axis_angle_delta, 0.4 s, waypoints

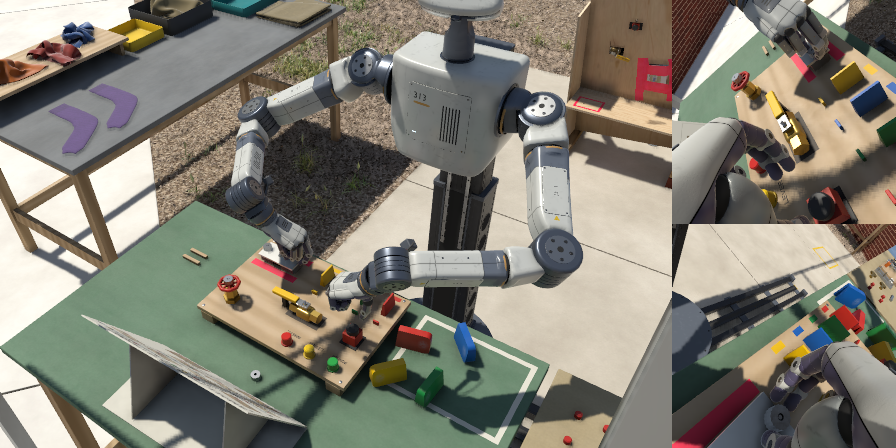R 435 -225 925, 0 0 -100, -33 94 0, 24, tips 15 27 124, 24 67 126, 6 66 125, -10 40 65, -22 39 59. L 551 30 992, 0 -1 -100, 0 100 -1, 41, tips 15 -19 124, 24 -75 126, 7 -74 125, -10 -40 66, -22 -39 60. Base. Camera 1294 532 2013, -61 -44 -65, -57 82 -3

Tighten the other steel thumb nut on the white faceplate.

right position: 0.1 0.1 -0.1; rotation: -0.01 0.00 1.00 48.1; gripper: 2.5; thumb: 0.0 -0.1 0.0; index: 0.0 0.0 0.0; middle: 0.0 -0.1 0.0; ring: 0.0 0.0 0.0; little: 0.0 0.0 0.0
left position: 0.0 0.0 0.0; rotation: -0.99 0.11 0.07 0.1; gripper: 4.1; thumb: 0.0 0.0 0.0; index: 0.0 0.0 0.0; middle: 0.0 0.0 0.0; ring: 0.0 0.0 0.0; little: 0.0 0.0 0.0
base: 0.0 0.0 0.0
